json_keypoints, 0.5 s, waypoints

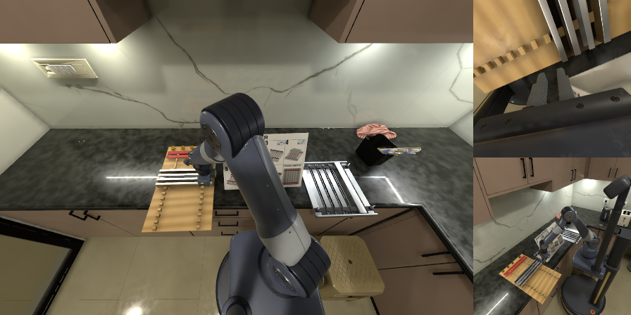R 406 290 98, 6 -2 -100, 99 -9 6, 19. Base. Head 0 52. Camera 16 155 786, 62 0 -78, 0 -100 0
{"arm": {"points": [398.5, 292.1, 218.0, 386.3, 291.6, 97.0, 425.2, 288.3, 99.4]}, "base": [0.0, 0.0, 0.000], "head": [0.000, 0.899]}

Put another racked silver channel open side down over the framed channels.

{"arm": {"points": [433.9, 356.1, 192.8, 414.2, 355.2, 72.9, 453.2, 356.3, 72.8]}, "base": [0.1, 0.0, 0.000], "head": [-0.001, 0.898]}
